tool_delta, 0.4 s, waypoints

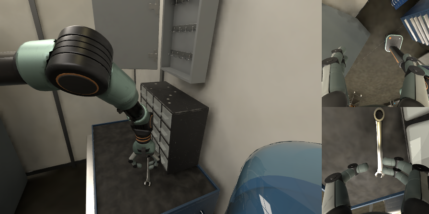R -42 512 486, 5 100 1, 100 -5 6, 28, tips 0 -23 130, 12 22 131, -12 22 131. L -1046 -3 810, 0 100 0, 93 0 -37, 126, tips 0 75 145, 12 -74 147, -12 -74 147. Camera 547, 2 42 91, 100 -5 0

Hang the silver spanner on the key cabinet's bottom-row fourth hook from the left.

R470507520501500500501t500500500i500500500m500500500 L500500500
